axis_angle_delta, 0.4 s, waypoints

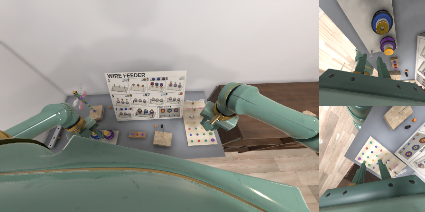R 318 -161 193, 0 0 -100, 42 91 0, 36. L 169 338 98, -17 -35 -92, 91 -42 -1, 30. Base. Head 12 59. Camera 107 14 640, 50 11 -86, 21 -98 0

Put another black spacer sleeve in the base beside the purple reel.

right position: 0.0 0.0 0.0; rotation: 0.91 0.42 -0.06 0.1; gripper: 3.5
left position: 4.9 -15.4 -1.8; rotation: 0.72 -0.43 -0.55 12.5
base: 0.0 0.0 0.0
head: -0.1 0.0
